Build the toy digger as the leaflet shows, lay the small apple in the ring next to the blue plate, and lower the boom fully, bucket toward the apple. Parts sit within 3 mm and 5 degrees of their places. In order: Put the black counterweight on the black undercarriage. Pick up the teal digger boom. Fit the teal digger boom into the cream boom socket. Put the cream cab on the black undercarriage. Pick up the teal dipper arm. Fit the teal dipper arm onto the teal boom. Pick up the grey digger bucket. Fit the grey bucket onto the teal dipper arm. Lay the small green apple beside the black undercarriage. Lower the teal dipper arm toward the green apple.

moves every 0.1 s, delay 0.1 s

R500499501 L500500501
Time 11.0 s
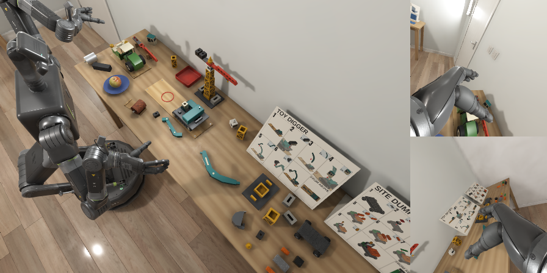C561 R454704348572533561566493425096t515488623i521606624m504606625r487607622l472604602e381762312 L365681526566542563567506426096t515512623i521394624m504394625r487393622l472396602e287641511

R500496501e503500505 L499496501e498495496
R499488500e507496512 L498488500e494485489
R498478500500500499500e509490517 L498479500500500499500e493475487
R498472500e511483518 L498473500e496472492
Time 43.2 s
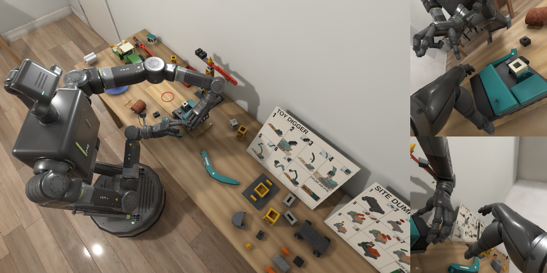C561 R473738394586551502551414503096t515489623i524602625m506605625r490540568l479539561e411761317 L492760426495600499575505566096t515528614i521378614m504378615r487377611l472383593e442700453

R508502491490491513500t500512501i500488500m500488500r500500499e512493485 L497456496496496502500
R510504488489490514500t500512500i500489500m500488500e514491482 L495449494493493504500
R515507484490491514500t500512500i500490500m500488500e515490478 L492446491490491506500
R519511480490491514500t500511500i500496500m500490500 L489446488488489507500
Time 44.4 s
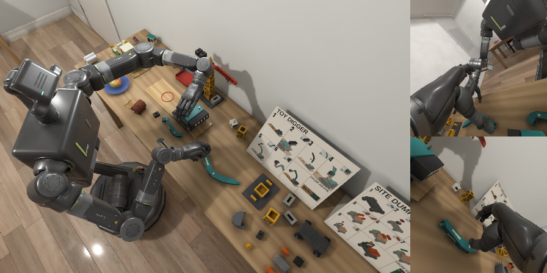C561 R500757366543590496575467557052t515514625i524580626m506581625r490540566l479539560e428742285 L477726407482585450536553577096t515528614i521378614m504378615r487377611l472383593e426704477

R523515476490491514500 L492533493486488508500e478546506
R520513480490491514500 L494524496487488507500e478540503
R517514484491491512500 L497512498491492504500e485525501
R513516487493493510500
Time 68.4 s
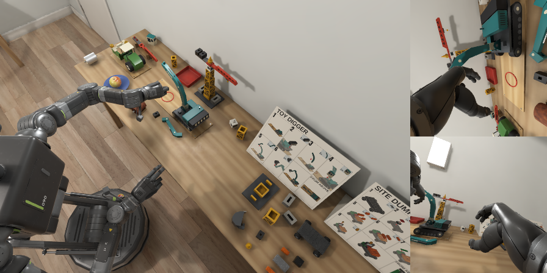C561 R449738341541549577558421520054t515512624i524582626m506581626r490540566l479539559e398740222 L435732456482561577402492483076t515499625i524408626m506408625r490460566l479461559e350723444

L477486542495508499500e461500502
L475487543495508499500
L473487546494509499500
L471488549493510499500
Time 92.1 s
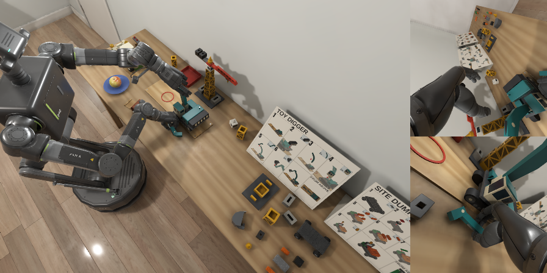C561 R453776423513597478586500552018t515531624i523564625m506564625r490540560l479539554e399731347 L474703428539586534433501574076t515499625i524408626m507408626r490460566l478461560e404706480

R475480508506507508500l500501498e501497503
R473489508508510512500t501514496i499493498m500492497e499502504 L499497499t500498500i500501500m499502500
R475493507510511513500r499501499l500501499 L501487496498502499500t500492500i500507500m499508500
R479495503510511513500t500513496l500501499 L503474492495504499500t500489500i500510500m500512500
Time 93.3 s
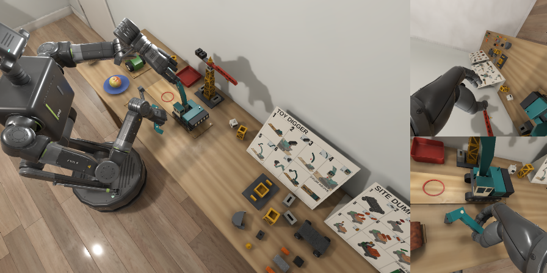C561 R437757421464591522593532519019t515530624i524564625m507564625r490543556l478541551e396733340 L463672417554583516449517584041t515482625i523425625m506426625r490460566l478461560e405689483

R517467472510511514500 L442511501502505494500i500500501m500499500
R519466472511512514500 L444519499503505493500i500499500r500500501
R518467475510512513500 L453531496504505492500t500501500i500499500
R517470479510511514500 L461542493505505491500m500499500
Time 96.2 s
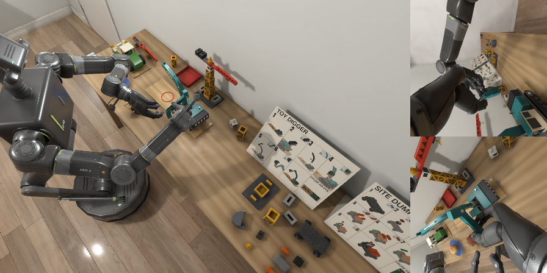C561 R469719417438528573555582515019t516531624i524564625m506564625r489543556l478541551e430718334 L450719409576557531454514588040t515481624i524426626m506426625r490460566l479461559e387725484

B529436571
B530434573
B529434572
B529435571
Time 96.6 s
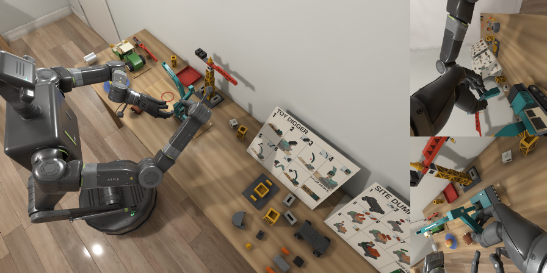C561 R478719421425528559551582526019t516531624i524564625m506564625r489543556l478541551e456718333 L461719410569557545438514577040t515481624i524426626m506426625r490460566l479461559e384725470

B528438568
B526442564
B522448557
B520453551
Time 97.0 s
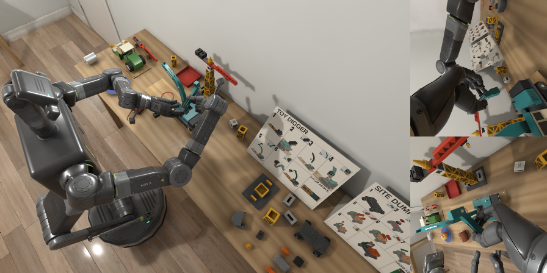C561 R486719427415528544545582535019t516531624i524564625m506564625r489543556l478541551e480718336 L471719413559557557424514564040t515481624i524426626m506426625r490460566l479461559e384725458

B516462541
B512470533
Rt500514496 B508480522
B504489512
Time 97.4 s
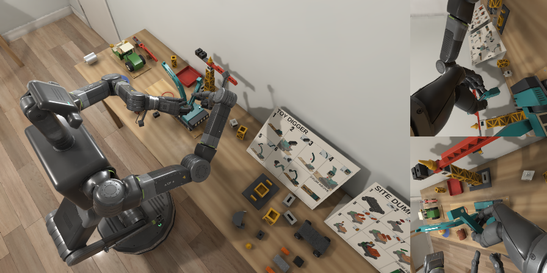C561 R490719431410528534541582540019t516531624i524564625m506564625r489543556l478541551e493718340 L477719415552557564417514555040t515481624i524426626m506426625r490460566l479461559e385725451

hold
hold
hold
hold
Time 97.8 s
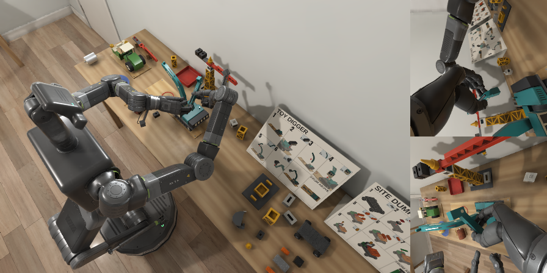C561 R489719432410528533540582540019t516531624i524564625m506564625r489543556l478541551e493718340 L476719416551557564417514554040t515481624i524426626m506426625r490460566l479461559e385725451

hold
hold
hold
hold
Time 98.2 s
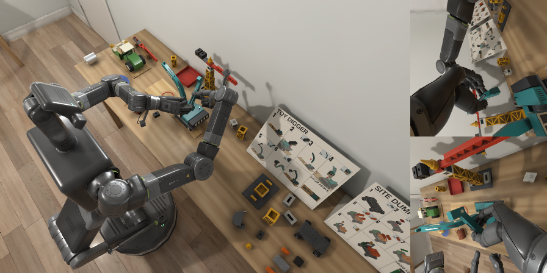C561 R490719432410528533540582540019t516531624i524564625m506564625r489543556l478541551e493718340 L477719416551557564417514554040t515481624i524426626m506426625r490460566l479461559e385725451

L504506507498502498500
L510514514496504496500
L513518518
L513515516
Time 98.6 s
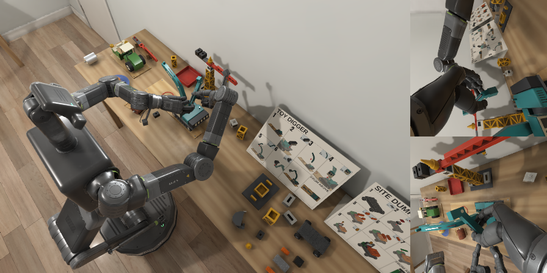C561 R490719432410528533540582540019t516531624i524564625m506564625r489543556l478541551e493718340 L480723420555558560419519556040t515481624i524426626m506426625r490460566l479461559e380728452

L509509510
hold
hold
Lt500497500i500503500m500502500
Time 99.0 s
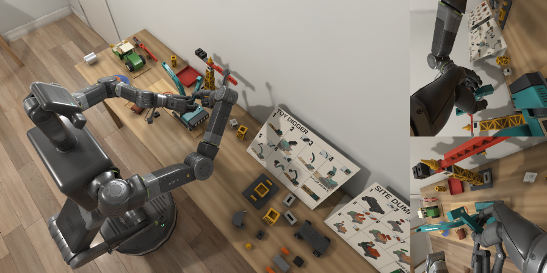C561 R490719432410528533540582540019t516531624i524564625m506564625r489543556l478541551e493718340 L483726423555557560419519556040t515481624i524426626m506426625r490460566l479461559e379728452

Lt500491500i500509500m500508500
Lt500488500i500512500m500512500
Lt500488500i500513500m500512500
Lt500491500i500506500m500509500
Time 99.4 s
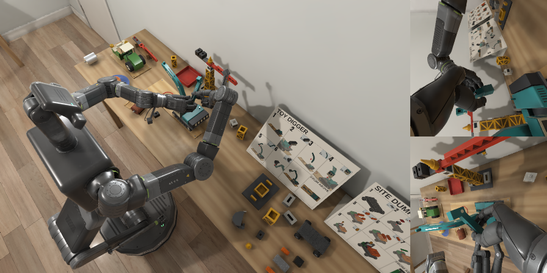C561 R490719432410528533540582540019t516531624i524564625m506564625r489543556l478541551e493718340 L483726423555557560419519556018t515470625i524437626m506436625r490460566l479461559e379728452

Lt500495499i500504499m500502499r500500499
Lt501488495i499506497m500503497r500500497l500500498
Rt499513496 Lt502481492i498510496m499506496
Li498511496m499507497r500500497l501500497
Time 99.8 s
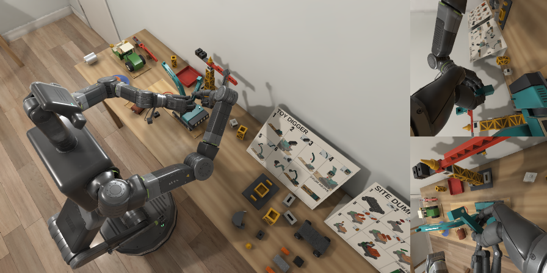C561 R490719432410528533540582540019t515531624i524564625m506564625r489543556l478541551e493718340 L483726423555557561419519556012t515466624i524438625m506439624r490460564l479461558e379728452

Li498512496m499508497r500500497
Lt502483494l501499498
Lr500500497l500500498
Lt502482494r500500497l500500498
hold
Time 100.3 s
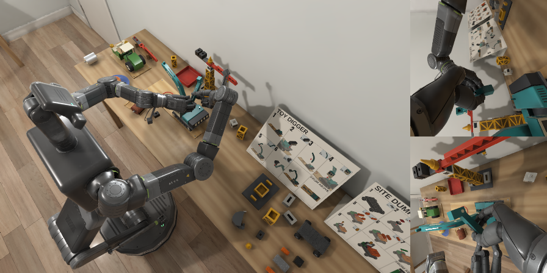C561 R490719432410528533540582540019t515531624i524564625m506564625r489543556l478541551e493718340 L483726423555557560419519556012t515466624i524439625m506440624r490460560l479460555e379728452

Lm500507498r500499497l500499498
hold
hold
Lr500499499l500499498
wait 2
Rt500507498i500497499m500496498 L500499499r499499499
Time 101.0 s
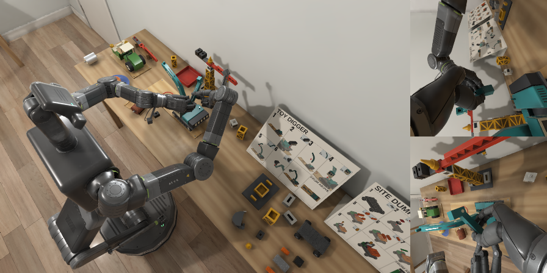C561 R490719432410528533540582540019t515531624i524564625m506564625r489543556l478541551e493718340 L483726423555557560419519556012t515466624i524439625m506440624r490459557l478458551e379728452

Rt499500500i500499500m500499500
Rt500499500i500501500m500501500
Rt500499500i500502500m500502500
Rt500498500i500503500m500503500
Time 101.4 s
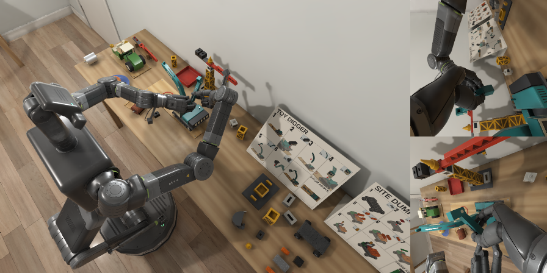C561 R490719432410528533540582540022t515529624i524566625m506565625r489543556l478541551e493718340 L483726423555557561419519556012t515466624i524439625m506440624r490458556l478458551e379728451

Rt500498500i500503500m500503500
Rt500491500i500508500m500508500r500498504l500500502
Rr500499503l500499503
Rr500498507l501498506
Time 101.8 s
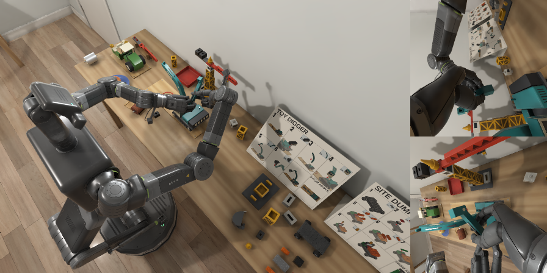C561 R490719432410528533540582540036t515522624i524573625m506572625r490542558l478541553e493718340 L483726423555557560419519556012t515466624i524439625m506440625r490458556l478458551e379728451

Rr500500504
Rr500500504l500500503
Rr500500502l500500502
R505497497r500500502
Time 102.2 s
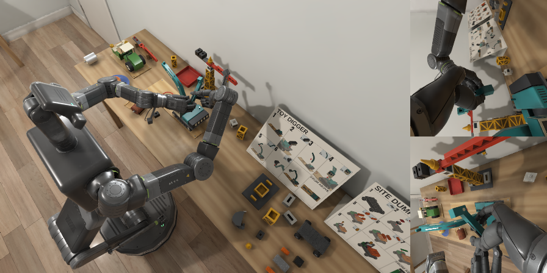C561 R490719432410528533540582540040t515519624i524575625m506574625r490541563l478540557e493718340 L483726423555557560419519556012t515466624i524439625m506440625r490458556l478458551e379728451

R515494493
R524491490r500500502l501500501
R527490489
R521492492r500499501 L499497500496498500500
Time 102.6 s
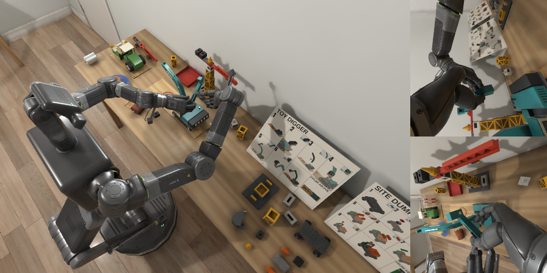C561 R498716429410528533540582540040t515519624i524575625m506574625r490541565l479539559e495714339 L483726423555557560419519556012t515466624i524439625m506440625r490458556l478458551e379728451

R510496495l500500501 L498494501489495500500
L497489503484492500500
L496484505482491500500
R500499498501501498500 L495477508482491500500
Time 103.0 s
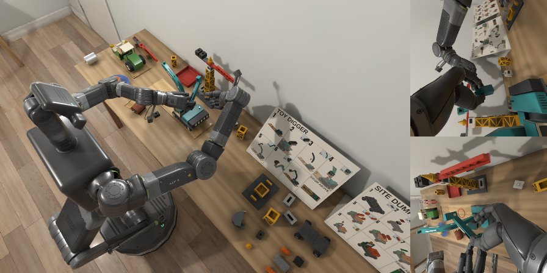C561 R501716428410528533540582540040t515519624i524575625m506574625r490540566l478539560e496712339 L482723424550569553414528543012t515466624i524439625m506440625r490458556l478458551e381729451

R503498496504502494500 L494471510482491500500
R499500495507504489500 L492466513482490500500
R488504497508505486500 L490464514483491500500
R475509499509506484500 L488463517483491500500
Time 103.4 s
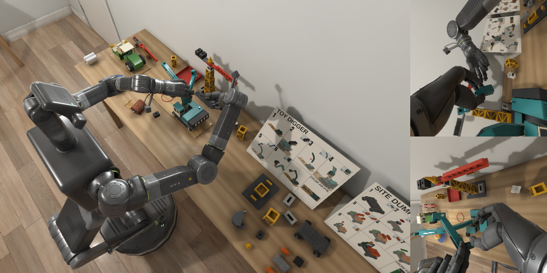C561 R500717427416537540553573544040t515519624i524575625m506574625r490540566l478539560e497718333 L479711428543581540410537524012t515466624i524439625m506440625r490458556l478458551e384724452

R467511501510507483500 L486464520482491500500
R461514501511507483500 L484466523482490501500
R457517502511506484500 L483468524482491501500
R453519502510505484500 L482470527483491500500
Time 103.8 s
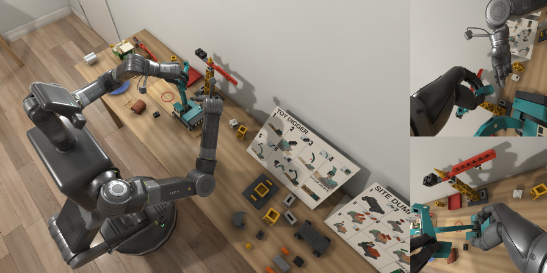C561 R486723428431549553572551547040t515519624i524575625m506574625r490540566l478539560e494731324 L473697437538589523408539502012t515466624i524439625m506440625r490458556l478458551e384718455

R450520503510506484500 L480472529483491500500
R451519503511506483500 L478474531482491500500
R455518502511506483500 L477476532482491500500
R461516501510506483500 L478480533483490500500
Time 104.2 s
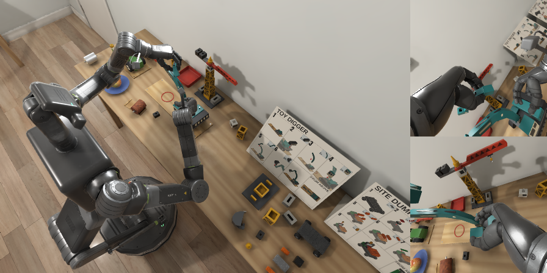C561 R468732430448555566585525546040t515519624i524575625m506574625r490540566l478539560e487742322 L465687449537593504409537481012t515466624i524439625m506440625r490458556l478458551e380713458

R466514501510506484500 L478484532483490501500
R473511500511506484500 L480488530482491501500
R477509500511506483500e480518498 L480492528482491500500
R483506499511507483500e483515498 L482497525483491500500
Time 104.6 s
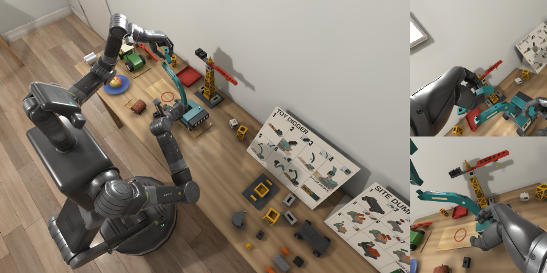C561 R456737431467554577592498540040t515519624i524575625m506574625r490540566l478539560e478751321 L456682461536592485413528460012t515466624i524439625m506440625r490458556l478458551e376711460

R488503499510507483500 L484502523483491500500
R493502498508505487500 L486507521482491501500
R497500499505502493500 L487512518482491501500
L489516516483491500500
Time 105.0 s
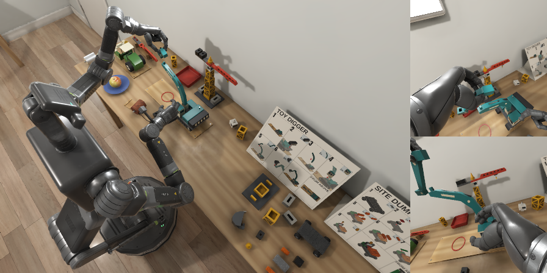C561 R453738431482550585592478532040t515519624i524575625m506574625r490540566l478539560e473755320 L450685470539586468419515444012t515466624i524439625m506440625r490458556l478458551e371713460

L490519514483491500500
L491522512485492500500
L492524509488494501500
L495523506493496501500
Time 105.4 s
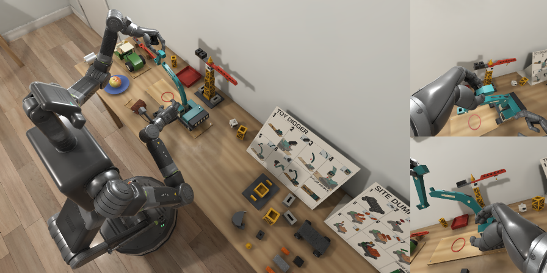C561 R453738432482550585592478532040t515519624i524575625m506574625r490540566l478539560e473755320 L447694475543578454425502433012t515466624i524439625m506440625r490458556l478458551e366720459

L497518503497498500500
L499511500
hold
L500500498
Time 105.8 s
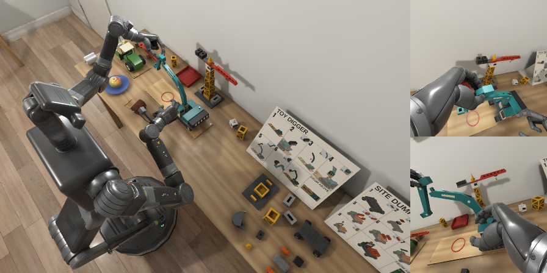C561 R453738432482550585592478532040t515519624i524575625m506574625r490540566l478539560e473755320 L446700476544576453427500432012t515466624i524439625m506440625r490458556l478458551e364724458

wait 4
R500499498
L501499498
hold
hold
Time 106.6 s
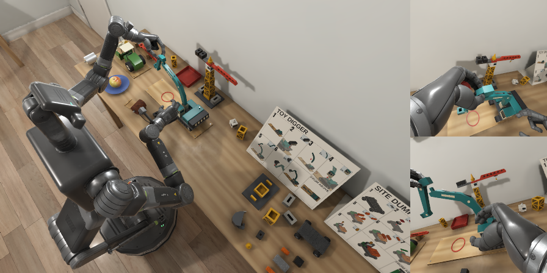C561 R453738431482550585592478532040t515519624i524575625m506574625r490540566l478539560e473755320 L447700476544577453427500432012t515466624i524439625m506440625r490458556l478458551e364724458

hold
L500500498502498501500
L501501497504496502500
L501500497504497501500
L500499498
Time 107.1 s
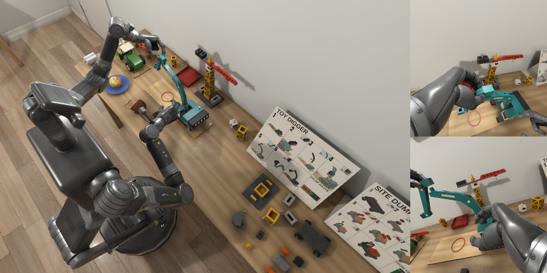C561 R453738431482550585592478532040t515519624i524575625m506574625r490540566l478539560e473755320 L447701476544579457429502430012t515466624i524439625m506440625r490458556l478458551e364724458

hold
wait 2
L500499499
hold
L500501499
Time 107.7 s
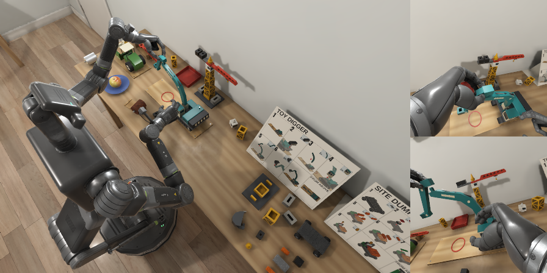C561 R453738431482550585592478532040t515519624i524575625m506574625r490540566l478539560e473755320 L447701476544579458429502430012t515466624i524439625m506440625r490458556l478458551e363724458

L500502499
L500503499
L500503498
L500504498
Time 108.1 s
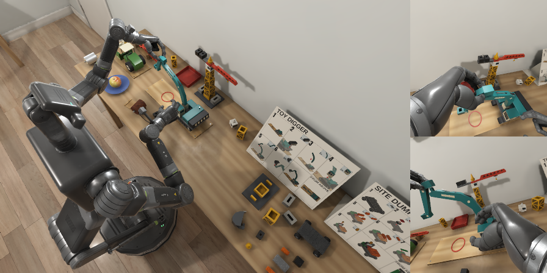C561 R453738431482550585592478532040t515519624i524575625m506574625r490540566l478539560e473755320 L447702476544579458429502430012t515466624i524439625m506440625r490458556l478458551e363725457

L500504498
hold
hold
hold
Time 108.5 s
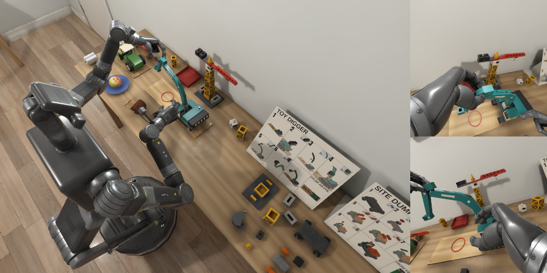C561 R453738431482550585592478532040t515519624i524575625m506574625r490540566l478539560e473755320 L447704476544579458429502430012t515466624i524439625m506440625r490458556l478458551e362726457

L500503499
L500507498
L500509498
L501508497
L503510496500500501500t501483494i498512496m500507496r500499499
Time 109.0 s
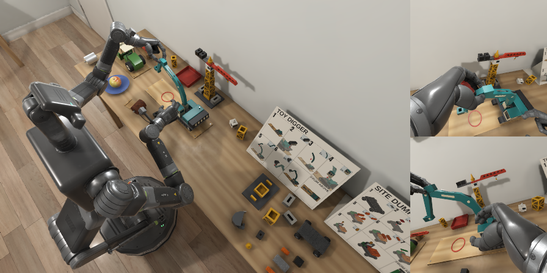C561 R453738431482550585592478532040t515519624i524575625m506574625r490540566l478539560e473755320 L447706476545579458429503429012t515466624i524439625m506440625r490458556l478458551e361728456

L504510495
L504510494
L504508494
L503503496t502482494i498511497
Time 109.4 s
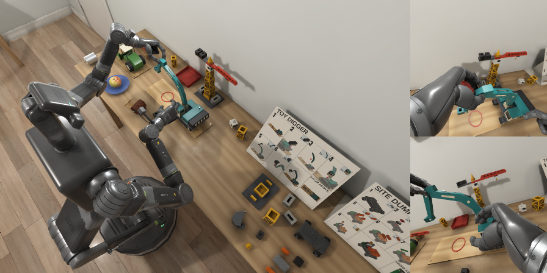C561 R453738431482550585592477532040t515519624i524575625m506574625r490540566l478539560e473755320 L446707476546579459430503429011t515466623i524439625m506440624r490457556l478458551e361729456

L502497497
L502494497
L502493497
L500494498
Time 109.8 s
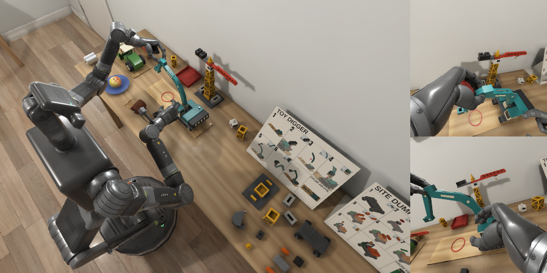C561 R454738431482550585592478532040t515519624i524575625m506574625r490540566l478539560e473755320 L447706476544579458429502430012t514467624i523439626m506440624r490457556l478458551e362727457

hold
L499496499
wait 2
L499498499m500506497
L499500499t503485495i499508497m500505498
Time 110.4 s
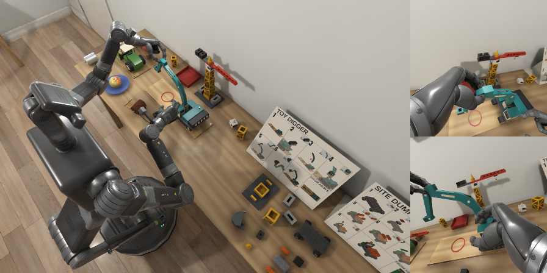C561 R454738431482550585592478532040t515519624i524575625m506574625r490540566l478539560e473755320 L447705476544579458429502429012t514467624i523439626m506440624r490457556l478458551e362727457

L499501499t501495498i500503499m500502499
Lt500501500i500499500m500499500
Lt499502500i500499500m500499500
Lt499502500i499498500m500498500
Lt499502500i500498500m500498500
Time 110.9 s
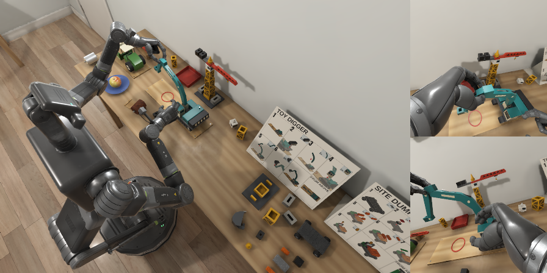C561 R453738431482550585592478532040t515519624i524575625m506574625r490540566l478539560e473755320 L447706476544579458429502429016t514469624i523437626m507438624r490457556l478458551e362728456

Lt500505500i500494500m500494500r500501501l500501501
Lt501511501i500489500m500488501r500501502
Lm500490501r500502506l501502505
Lt501507500i500494500r500501505l501501504
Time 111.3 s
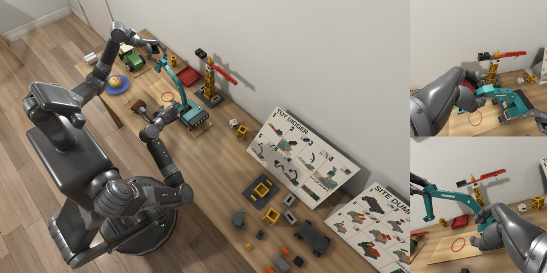C561 R453738431482550585592478532040t515519624i524575625m506574625r490540566l478539560e473755320 L447706476544579458429502429035t515478625i523427626m507428625r490459558l478460552e362728456

hold
Lr500500502l501501503
Lm500499500r500500502
Lr500500502l500501503
Lr500500502l500500502
Lr500500502
